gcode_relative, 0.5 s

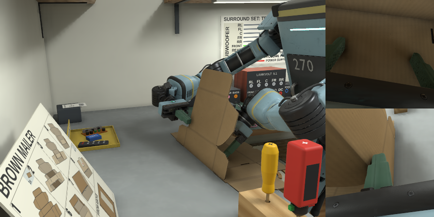R 468 -183 926, -24 93 -27, 97 25 1, 0. L 388 -94 838, 69 -6 -72, -8 -100 0, 110. Base. Camera 819 807 1230, -25 -94 -24, -96 26 -3

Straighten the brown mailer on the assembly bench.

T1 G91 G1 X-15.3 Y-3.6 Z-10.4 A-5.4 B-1.3 C3.6 S0.2
